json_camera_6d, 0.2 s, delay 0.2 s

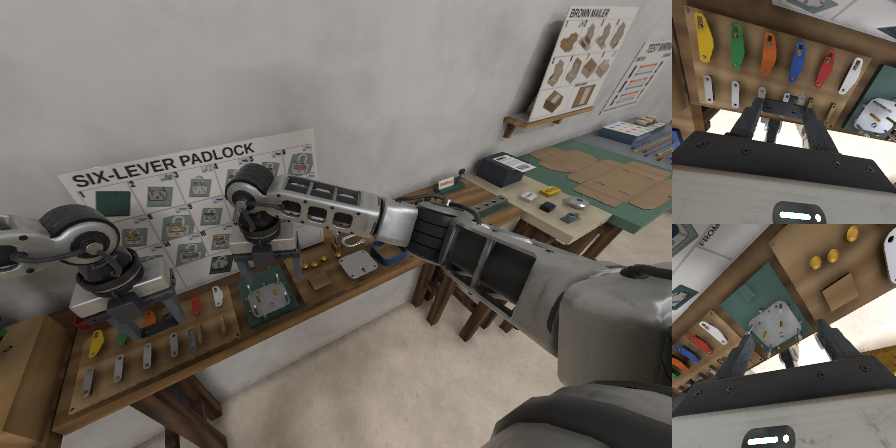R -128 106 520, 0 77 64, 99 -7 8, 88. L -313 173 443, 0 77 64, 88 -30 37, 57. Base. Camera 489, 0 -77 -64
{"right": {"position": [-0.128, 0.106, 0.520], "rotation": [-0.109, -0.640, 0.761, 0.994, -0.070, 0.083], "gripper": 0.088}, "left": {"position": [-0.313, 0.173, 0.443], "rotation": [-0.475, -0.563, 0.676, 0.880, -0.303, 0.365], "gripper": 0.057}, "base": [0.000, 0.000, 0.000]}

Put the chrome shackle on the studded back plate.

{"right": {"position": [-0.095, 0.086, 0.534], "rotation": [0.624, -0.500, 0.601, 0.782, 0.400, -0.479], "gripper": 0.051}, "left": {"position": [-0.313, 0.173, 0.443], "rotation": [-0.475, -0.563, 0.677, 0.880, -0.303, 0.365], "gripper": 0.052}, "base": [0.000, 0.000, 0.000]}
